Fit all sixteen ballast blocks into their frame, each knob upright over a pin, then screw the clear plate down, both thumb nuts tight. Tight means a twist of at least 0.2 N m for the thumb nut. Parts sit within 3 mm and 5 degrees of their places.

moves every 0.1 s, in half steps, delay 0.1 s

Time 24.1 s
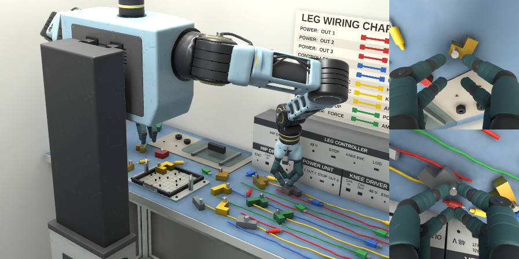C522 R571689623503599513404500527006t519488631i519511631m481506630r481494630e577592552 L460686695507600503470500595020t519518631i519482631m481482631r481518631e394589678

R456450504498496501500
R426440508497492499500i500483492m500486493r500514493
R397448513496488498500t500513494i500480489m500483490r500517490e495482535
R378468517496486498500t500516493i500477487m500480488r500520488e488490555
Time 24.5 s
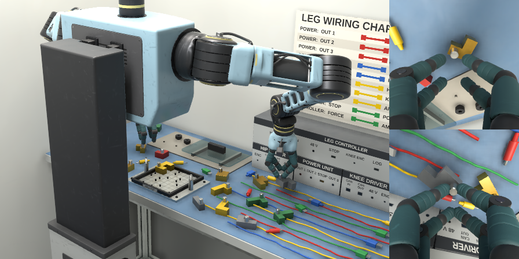C522 R560680624503599512403501523006t519488631i519510631m481505630r481495630e577589553 L460686695507600503470499595020t519518631i519482631m481482631r481518631e394589678

R369486520496484498500t500518491i500474485m500477486r500523486
R366496519496484500500t500520490i500471483m500474483r500526483
R367498517497484499500t500522488i500469480m500472480r500528480
R366498515497484499500
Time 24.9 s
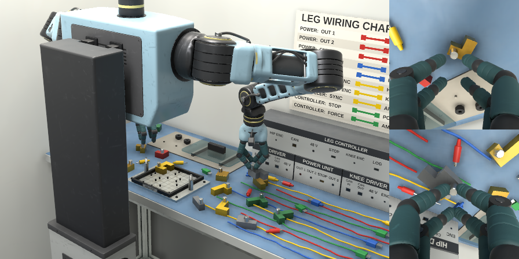C522 R539678628504599510401502514005t519488631i519510630m481505629r481495629e573590566 L460686695507600503470499595020t519518631i519482631m481482631r481518631e394589678

R367498514497484499500e448518585
R368498516496484498500
R368498516496484498500
R367498517499484498500
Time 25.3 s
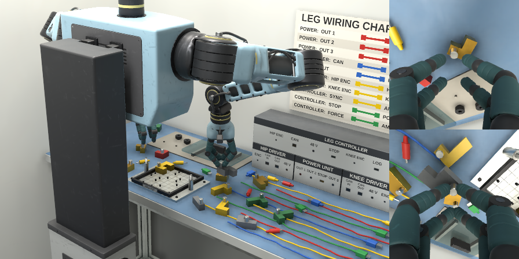C522 R512678632505600508400504503005t519489630i519510630m481505629r481495629e563594581 L460686695507600503470499595020t519518631i519482631m481482631r481518631e394589678

R371504516499484498500
R381510513499486498500
R405518511499490498500
R434520506500492500500
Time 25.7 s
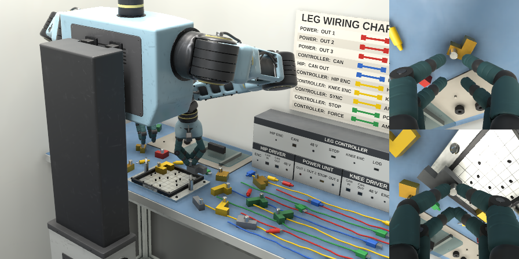C522 R491680636506600507400506495005t519489630i519510630m481505629r481495629e548599593 L460687695507600503470499595020t519518631i519482631m481482631r481518631e394589678

R466516501
R487506498
hold
hold
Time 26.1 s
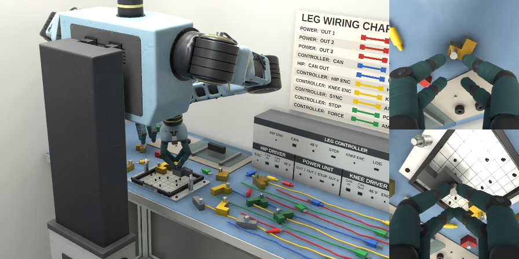C522 R486682636505600507400506492005t519489630i519510630m481505629r481495629e545601594 L460686695507600503470499595020t519518631i519482631m481482631r481518631e394589678

hold
R501508497499498498500 L500508496497500499500i500501500r500499500
R500518496501496497500e490502506 L500518496t500497499i500507498m500506498r500494498
R500520496 L501522497t500501500i500501500m500501500r500499500
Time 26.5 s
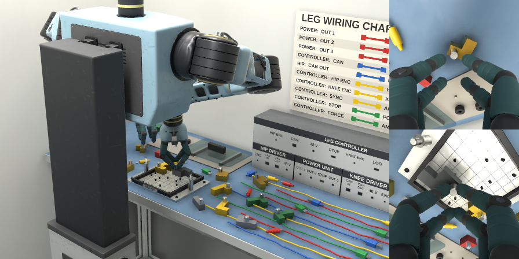C522 R486684636506600507401506491005t519489630i519510630m481505629r481495629e544601595 L460688695507600502470500595018t519517630i519483631m481483631r481516631e395590678

R501514497 L501520497t500496499i500508498m500508498r500493498
R501510497 L498512497t500502501i500499501m500498501r500502501
R500510496 L500504496t500496499i500506498m500505498r500495498
R500510496 Lt500501501i500497501m500497501r500503501
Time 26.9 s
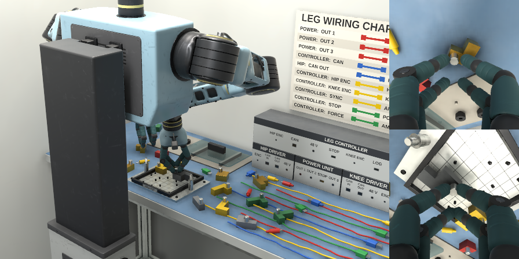C522 R486687636506600508401507491005t519489630i519510630m481505629r481495629e543602595 L460691695507600502470500595013t519516630i519487630m481486630r481514630e396591678

R501508497
R501508497 Li500496501
R501506497
hold
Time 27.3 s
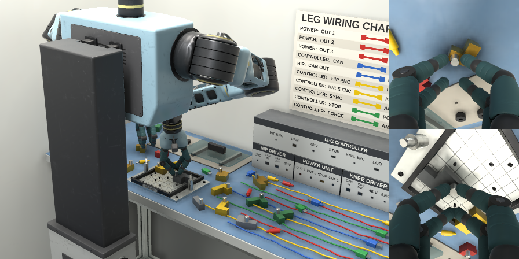C522 R486689636506600508401507491005t519489630i519510630m481505629r481495629e543603595 L460691695507600502470500595016t519516631i519484631m481484631r481515631e396591678

hold
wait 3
R500500496
hold
hold
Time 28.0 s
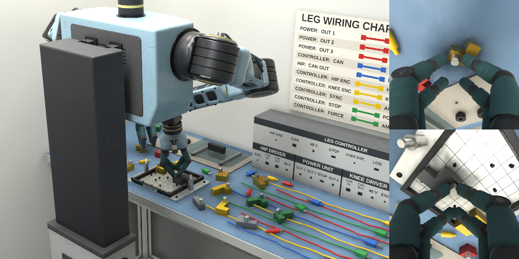C522 R486689636506600508401507491005t519489630i519510630m481505629r481495629e543603595 L460691695507600502470500595017t519516631i519484631m481484631r481516631e396591678

hold
Rt500511496i500483492m500485492r500515492 L501500497500498500500t500495500i500505500m500504500r500496500
R501500497500498500500t500499500i500501500m500501500r500501500
Rt500498500i500502500m500502500r500498500 Lt500495500i500505500m500504500r500496500
R502500496500500500500t500496500i500504500m500504500r500496500 Lt500500499i500505500m500504500r500496500
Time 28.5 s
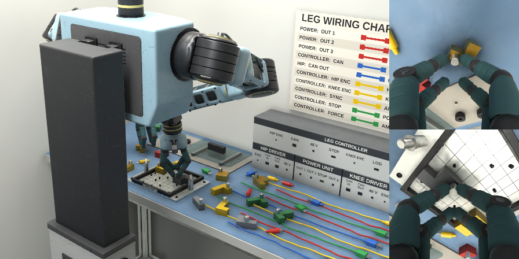C522 R486689636506600508401507490009t519487631i519512631m481507630r481494630e543603595 L460691695507600502469500595010t519513631i519487631m481488631r481512631e396591678

Rt500495500i500506500m500508500r500491500 Li500500499m500504501r500496501
R501496497t500495500i500506500m500508501r500491501 Lm500504501r500496501
R499486498t500498500i500504500m500507501r500492501 Li500499499m500505500r500495500
R501474497500498500500m500505501 Li500502500m500502499r500498499
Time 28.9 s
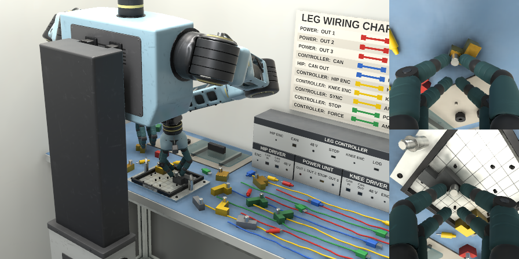C522 R487689636506600507401507490019t519482631i519517631m481514630r481486630e543603595 L460691695507600502469500595011t519514630i519487631m481491632r481509632e396591678

R510468497500486500500 Lt500492497i500514494m500513493r500487493
R524468498500466500500 L501498497501502502500t500484493i500526487m500524485r500476485
R546480496498434501500r500499500 Lt500479489i500532480m500530479r500470479
R569490495498406501500
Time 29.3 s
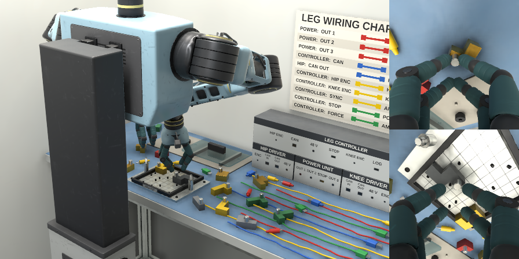C522 R490683636504600508404506471020t519482631i519518631m481518631r481483631e548598593 L460691695507600502470500595005t519512630i519490630m481495630r481505630e396591678

R583498492497386502500
R591498489497376502500e557454467
R596498486497372502500e554454465 L500494496
R599498487498372501500 L500490496
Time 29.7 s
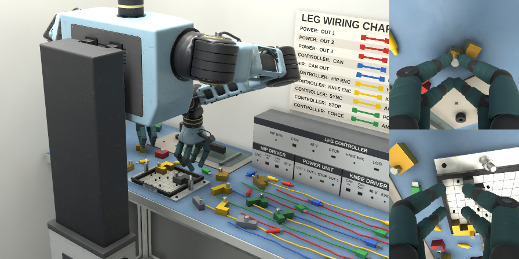C522 R506683634497600507449504414020t519482631i519518631m481518631r481482631e558591587 L460691695507600502470500595005t519512629i519490630m481495630r481505630e396591678

R602498485497372499500 L500480493502502499500
R606500483497370499500 L505470485502510499500
R610500483496370498500 L516450463500528500500
R614500485496370498500 L528436436500550500500
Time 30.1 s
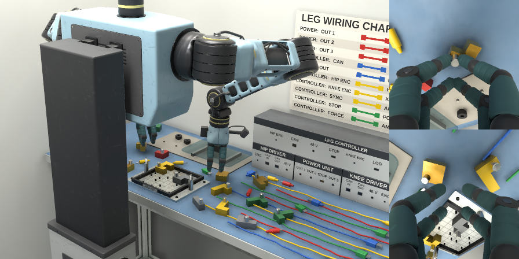C522 R524683632494600501526502404020t519482631i519518631m481518631r481482631e566586579 L461686692507600502476500597005t519512629i519490630m481495630r481505630e394589678

R615502487498374497500 L539436408501572502500
R609508488498382497500 L546450388501588502500e523488512
R587514491499406498500 L550470379501598502500e542498517
R562518495499434498500 L548486375500602500500e555504519
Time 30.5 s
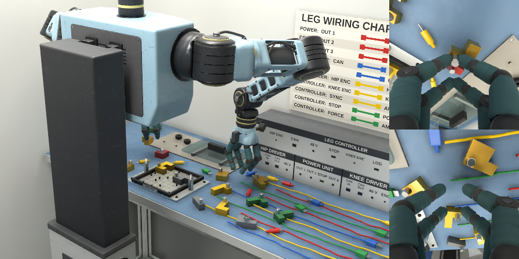C522 R544684630496600496583501445020t519482631i519518631m481518631r481482631e569585574 L469677674507600500526498597005t519512629i519490630m481495630r481505630e397587679

R535514496499462498500 L544496376500602500500e567510519
L540498378500602500500e577512518
L539498379500600500500e585514516
R498500497502500499500 L538498381499600498500e594512511
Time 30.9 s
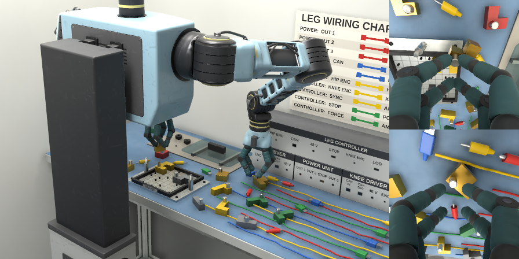C522 R548686629497600494591500460020t519482631i519518631m481518631r481482631e570586574 L476677655506600496573498568005t519512629i519490630m481495630r481505630e410589682

L539498383499600498500
L536498387499600498500
L536500394499596498500
R499498498 L532504403499588498500
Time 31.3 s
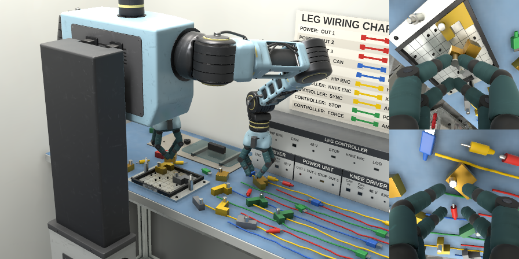C522 R548687629498600495591500459020t519482631i519518631m481518631r481482631e570586574 L482677634503600493599498512005t519512629i519490630m481495630r481505630e429592682

L524510426499568498500
L515512450499546498500
L506510474499524498500
hold
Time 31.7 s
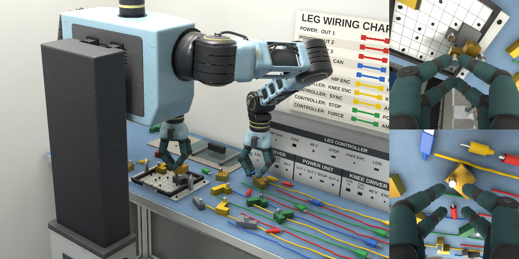C522 R548687629498600495591500459020t519482631i519518631m481518631r481482631e570586574 L486679622500600492596498472005t519512629i519490630m481495630r481505630e440595679

L498500497
L499498498
hold
hold
